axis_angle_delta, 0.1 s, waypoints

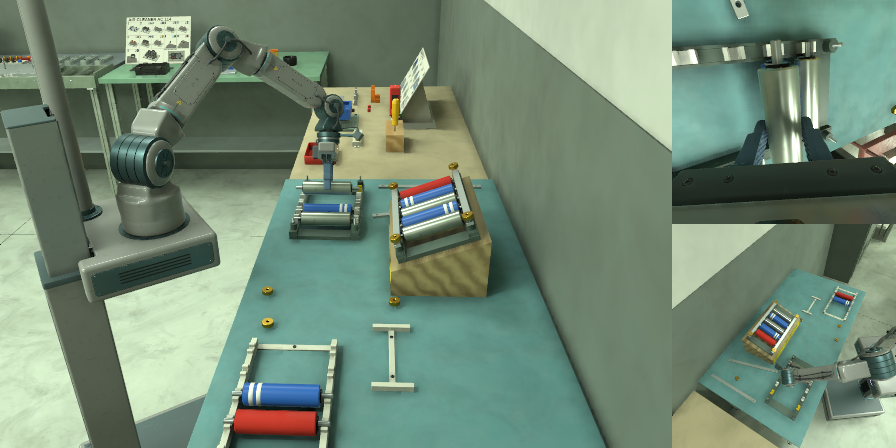R 572 64 953, -25 -34 -91, -52 -74 42, 39. Base. Camera -189 -1313 1637, 44 77 -46, 86 -51 -3

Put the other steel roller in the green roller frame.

position: 1.5 2.6 -2.5; rotation: -0.99 0.10 0.09 0.7; gripper: 3.0
base: 0.0 0.0 0.0
